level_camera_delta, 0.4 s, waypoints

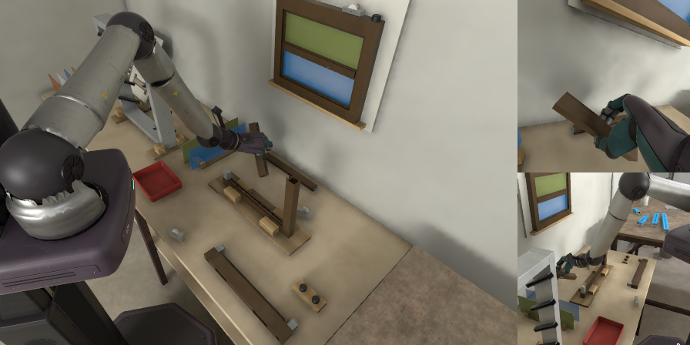R 1 737 913, 19 87 46, 96 -26 8, 26, tips 15 26 124, 22 67 125, 5 67 125, -10 43 56, -22 42 51. Camera 845, 0 68 73, 100 0 0

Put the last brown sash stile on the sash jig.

R464468495543533499485t504536484i499481493m500482491r500500500l500500500
